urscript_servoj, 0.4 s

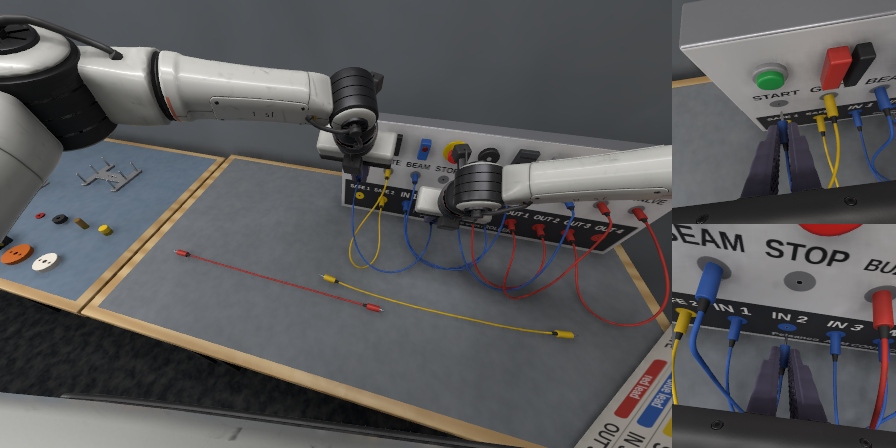R joints 105 35 -126 107 -123 59 -84, 568 -191 64, 54 -9 -84, -16 -99 0, 11. L joints 101 14 -103 88 -110 68 -108, 597 -2 159, 53 -8 -84, -16 -99 0, 11. Torso joints 383. Base. Head 6 50. Camera 147 8 508, 65 7 -76, 10 -99 0
servoj([1.8369, 0.6025, -2.1962, 1.8679, -2.1529, 1.0220, -1.4650]) # right
rq_move(233) # right
servoj([1.7665, 0.2393, -1.7909, 1.5359, -1.9174, 1.1845, -1.8885]) # left
rq_move(233) # left
set_torso([0.383])
set_base([0.000, 0.000, 0.0000])
set_head([0.1008, 0.8640])

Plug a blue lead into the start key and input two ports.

servoj([1.8377, 0.5997, -2.1946, 1.8607, -2.1477, 1.0208, -1.4696]) # right
rq_move(254) # right
servoj([1.7666, 0.2386, -1.7919, 1.5296, -1.9185, 1.1824, -1.8936]) # left
rq_move(255) # left
set_base([0.000, 0.000, 0.0001])
